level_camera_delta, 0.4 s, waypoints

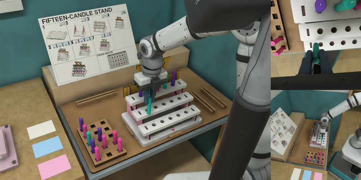R 59 617 746, -1 100 0, 88 1 48, 14. Base. Camera 1609, 1 61 79, 100 -1 0

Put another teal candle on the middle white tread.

R596494581501500499486 B500500500
